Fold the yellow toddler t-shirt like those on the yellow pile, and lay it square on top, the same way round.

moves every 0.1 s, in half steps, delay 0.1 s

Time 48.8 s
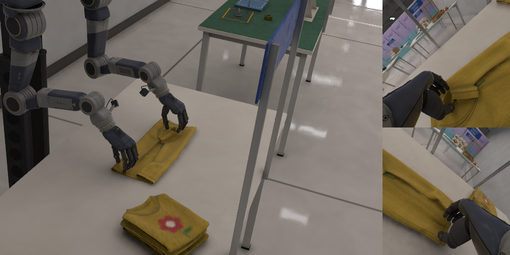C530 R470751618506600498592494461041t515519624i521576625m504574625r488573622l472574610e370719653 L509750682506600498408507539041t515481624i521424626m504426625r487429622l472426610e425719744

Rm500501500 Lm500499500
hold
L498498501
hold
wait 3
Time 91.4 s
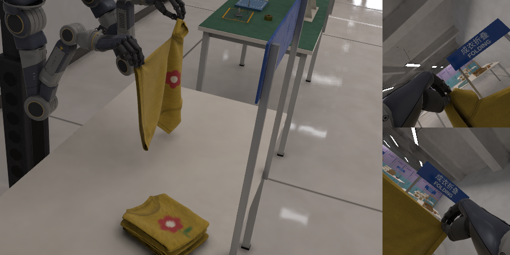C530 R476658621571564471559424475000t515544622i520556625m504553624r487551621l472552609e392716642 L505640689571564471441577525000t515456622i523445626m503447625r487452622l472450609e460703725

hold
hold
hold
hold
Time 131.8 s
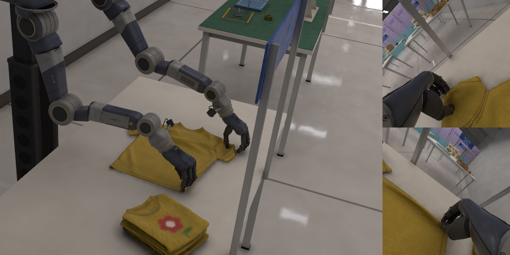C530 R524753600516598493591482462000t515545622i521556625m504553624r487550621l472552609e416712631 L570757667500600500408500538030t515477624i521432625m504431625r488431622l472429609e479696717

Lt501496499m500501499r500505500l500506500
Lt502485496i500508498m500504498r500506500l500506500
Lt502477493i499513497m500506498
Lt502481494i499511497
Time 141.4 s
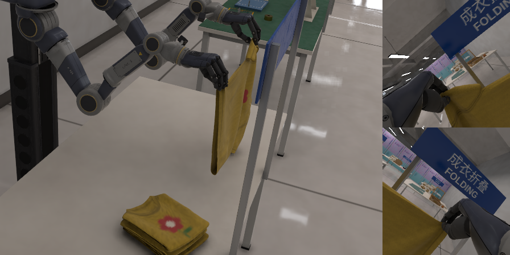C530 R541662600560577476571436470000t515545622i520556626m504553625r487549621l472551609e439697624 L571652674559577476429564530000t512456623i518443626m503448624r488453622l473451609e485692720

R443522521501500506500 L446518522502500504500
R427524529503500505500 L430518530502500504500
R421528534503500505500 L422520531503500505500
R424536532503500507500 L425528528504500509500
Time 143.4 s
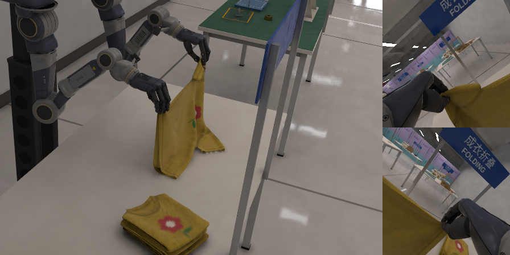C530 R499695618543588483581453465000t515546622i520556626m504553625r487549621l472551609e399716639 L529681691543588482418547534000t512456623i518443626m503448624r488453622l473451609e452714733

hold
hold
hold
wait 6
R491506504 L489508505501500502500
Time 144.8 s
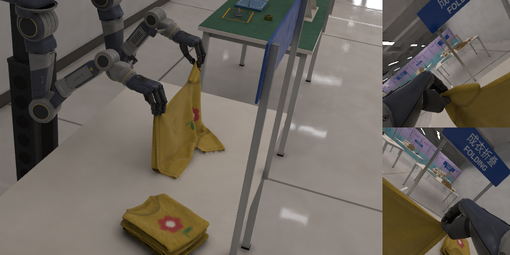C530 R494699620540590484583457465000t515546622i520556626m504553625r487549621l472551609e394717641 L524686694539590484417543535000t512456623i518443626m503448624r488453622l473451609e446715735

R468530511503500507500 L461534510504500509500
R465534510502500508500 L456536510503500510500
R461536510503500510500 L453540509503500512500
R457536512505500511500 L450542507506500513500
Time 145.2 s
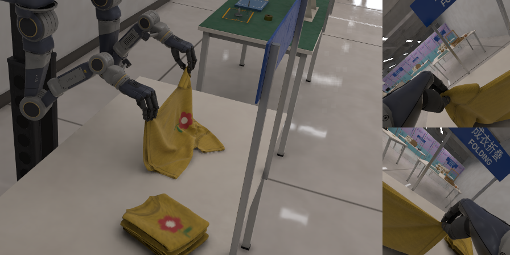C530 R487707623534593486586463464000t515546622i520556626m504553625r487549621l472551609e385716644 L515695696532594487413535536000t512457623i518443626m503448624r488453622l473451609e436717739

R455538508505500511500 L446544504506500513500
R453540505503500512500 L443546501505500515500
R450542502504500513500 L439550498505500515500
R448544498504500513500 L437550499505500515500
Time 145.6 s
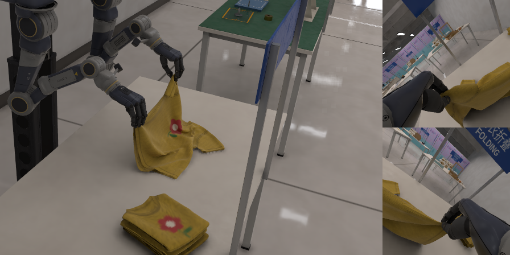C530 R476716624526596489589472463000t515546622i520556626m504553625r487549621l472551609e373714648 L502706697522597491410524537000t512457623i518443626m503448625r488453622l473451609e423716745

R447544497504500513500 L438550501505500515500
R448544498506500513500 L440550500507500514500
R448544498506500513500 L438550501507500514500
R448544498504500513500e456478528 L439548503505500515500
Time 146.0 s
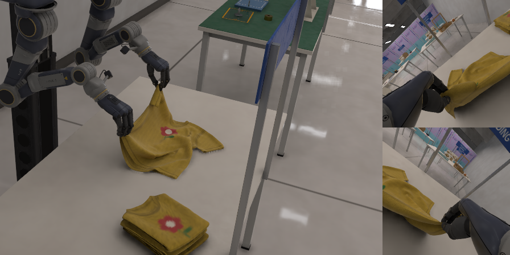C530 R464726624516598494591482462000t515546622i520556626m504553625r487549621l472551609e362710654 L488717697511599496408512538000t512457623i518443626m503448625r488453622l473451609e410712753

R448544498504500513500 L440546505505500515500
R452542501504500513500 L444548507505500515500
R454542502504500513500 L449548509505500515500i502520492
R459540502505500515500 L454548511507500514500
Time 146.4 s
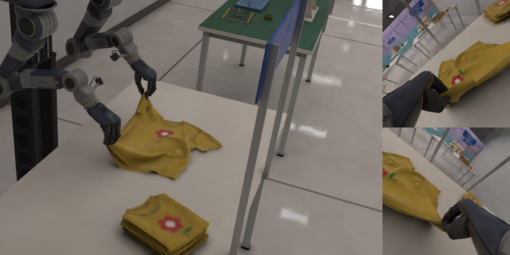C530 R453736624506600497592493461000t515546622i520556626m504553625r487549621l472551609e354705659 L475728699500600500408500538000t513457623i519443626m503448625r488453622l473451609e400706760

R462538505507500514500 L458546509506500513500
R467536505506500517500 L460542508504500513500
R471534505506500517500 L462540509503500512500i494516493
R476530505505500515500 L469536510504500509500i494516493
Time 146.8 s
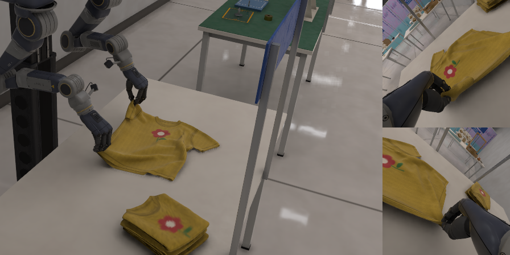C530 R445744626494600502592506461000t515546622i520556626m504553625r487549621l472551609e352703660 L466737702490599504408489538000t513456623i524446626m503448625r488453622l473451609e394701765

R478528504505500515500 L474532510504500509500
R479524503504500513500 L478528509502500508500i500518492
R484520503505500511500 L482522509501500506500
R490512503 L489514505502500504500
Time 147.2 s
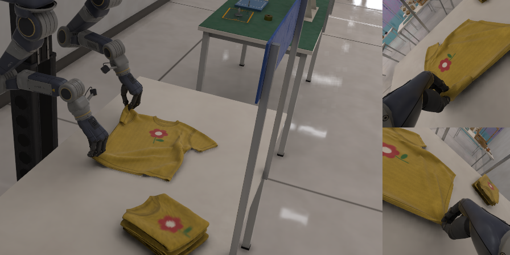C530 R441750627484599506591517462000t515546622i520556626m504553625r487549621l472551609e353704660 L461744704484599506409483538000t513455622i526448625m503446625r488453622l473451609e391698767

L496504502i494514494m502509496
Li493511495
hold
Li494513495
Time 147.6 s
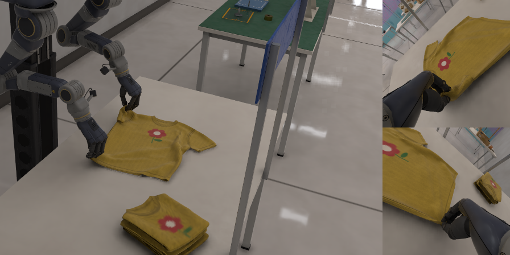C530 R440750627484598507591517462000t515546622i520556626m504553625r487549621l472551609e352704660 L460744704484598507409483538000t512454622i525449625m504446626r488453622l473451609e391698767

Li495514494
hold
R503500501 L502500499
Li496515493
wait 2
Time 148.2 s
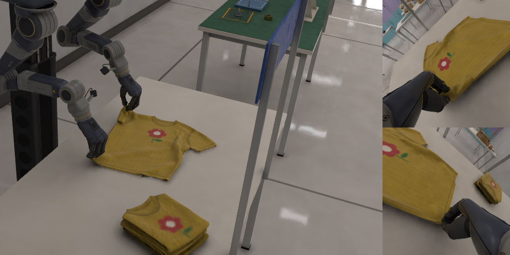C530 R441750627484598507591517462000t515546622i520556626m504553625r487549621l472551609e353704660 L461744704484598507409483538000t511454622i523448626m504445626r488453622l473451609e391698767

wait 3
R502496499499498498500 L504490500499498498500
R506492499498498496500 L512478497498496496500
R511488499497496495500 L520474495498496492500
R515488499497496493500 L523476493497496490500
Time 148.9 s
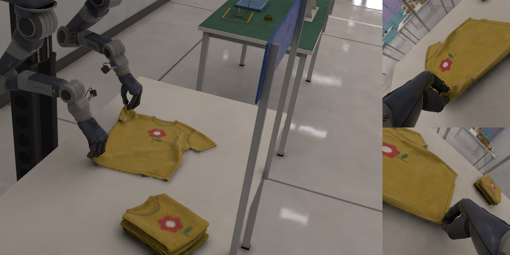C530 R442749627486599506592515463000t515546622i520556626m504553625r487549621l472551609e353704659 L463741703486599505408485536000t511454622i523448626m504445626r488453622l473451609e392700766

R517492498498496492500 L531484491497494493500
R519496498498494492500 L539494490497494493500
R520498495497494493500 L546502489498494492500
R522500496496494491500 L552504488498494492500
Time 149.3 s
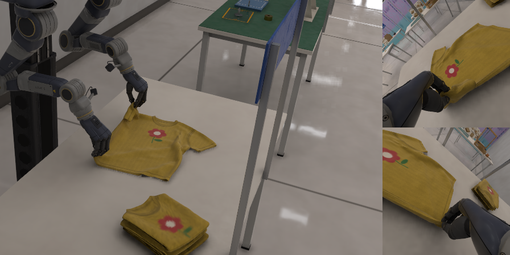C530 R446748626491600503594509466000t515546622i520556626m504553625r487549621l472551609e354705658 L470739701492600503406492533000t511454622i523448626m504445626r488453622l473451609e397704761

R522502496497494490500 L552506488498494492500
R522504494498496492500 L546512489498496492500
R522506494498498492500 L539518490498498492500
R518508496498498492500 L535524490497500493500
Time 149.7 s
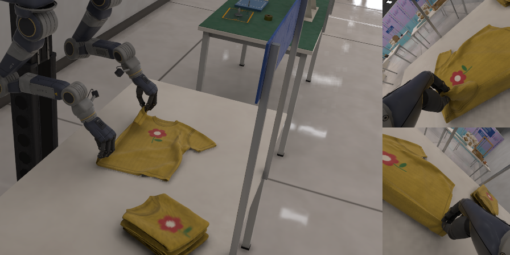C530 R451748625498600501595503470000t515546622i520556626m504553625r487549621l472551609e355706657 L482741698498600501404497529000t511454622i523448626m504445626r488453622l473451609e403709757

R514510497497500495500 L531528491497500493500
R513510498497500495500 L525528492
R512508497499500494500 L520524495500500496500
R507508497500500496500 L514520497500500496500
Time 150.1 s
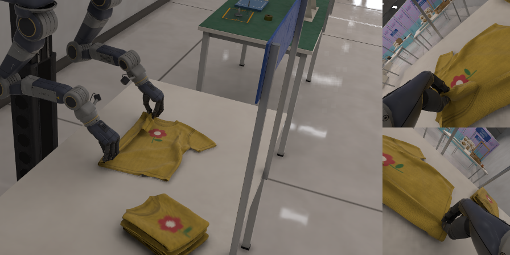C530 R455751624502600499595498470000t515546622i520556626m504553625r487549621l472551609e356707657 L488747696501600500404501529000t511454622i523448626m504445626r488453622l473451609e405710755

R504504498 L508512498498500496500
hold
hold
R498500501
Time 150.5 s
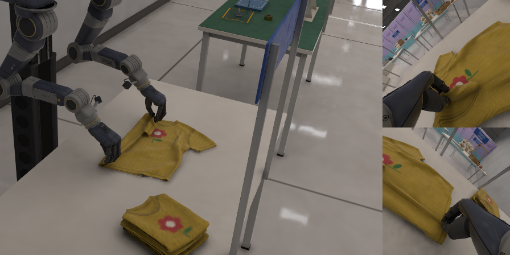C530 R456752623503600499595496470000t515546622i520556626m504553625r487549621l472551609e356707657 L490749695503600499405503529000t511454622i523448626m504445626r488453622l473451609e405710755

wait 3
R506500499499500498500 L500500500
R512500497 L500502500499500498500
R513502496499500498500 L503504501
R512502497499500498500 L501506502499500498500
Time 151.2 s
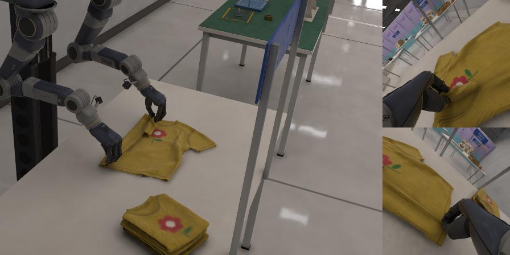C530 R458752623504600499595496470000t515546622i520556626m504553625r487549621l472551609e358708656 L490750695504600499405504530000t511454622i523448626m504445626r488453622l473451609e405710755

R508500498 L500502500
hold
hold
hold
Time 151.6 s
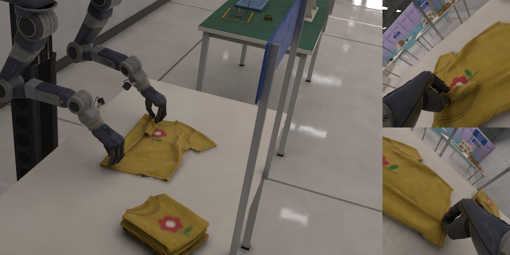C530 R459752622505600499595495470000t515546622i520556626m504553625r487549621l472551609e359708656 L491750695505600498405505530000t511454622i523448626m504445626r488453622l473451609e404710755

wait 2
R503498501499500498500t503520490 L502500499t507479490
R504496500t502509495i500492496m500500499r499507501l499506501 L505498497501500497500t506490495i498505496m500502497r499493501l498493501
R508496498498500496500t500488501i501508499m500513500r500514501l498517501 L507498497500500496500t504512501i499488500m500488499r498479502l497484502
R509496500t500473502i501516499m500521500r499525501l500523500 L509498496498500496500t504528503i500478500m500479500r499470501l500472500
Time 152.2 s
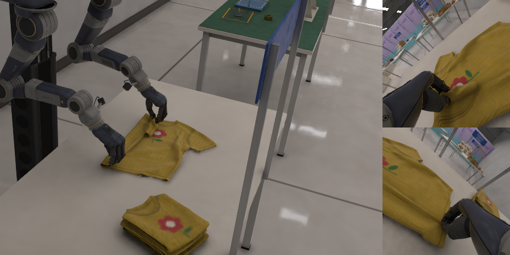C530 R461752622506600498595493470000t515545621i520558625m504556625r487555622l471557610e359708655 L492750694506600499405506530000t511454621i523445625m504442626r487446623l471444610e405710755

R507496501500500496500t500470503i501520500m500520501r500519500l501521499 L510498497498500496500t504532503i499481500m501483499r500480499
R506496499m500513501r501511499 L508498498i498483500m500487500r502492498
Rt500492500i500506500m500505500r501506499l501507499 L504498498499500498500t500509500i498492500r501496498l501494499
Lt500501500i499496500
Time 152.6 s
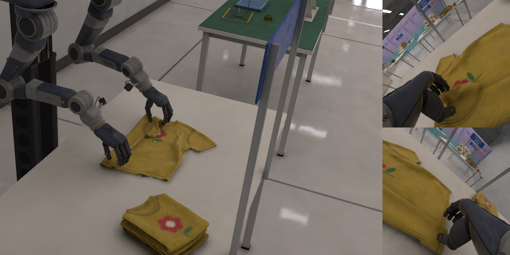C530 R462751622508600498595491470045t515517624i521577625m504576625r488573622l472577609e360709655 L494750694508600498405508529047t515485624i521423625m504423625r488426622l472422609e406711754

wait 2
Rr500501500
hold
R503490501t500507500i500492500m500492500r500495500l500494500 L500494500t500496500i500501500m500501500r500505500l500506500
R509474500499500503500t500503500i500499500m500499500 L502482499t501488498i500505499m500503499
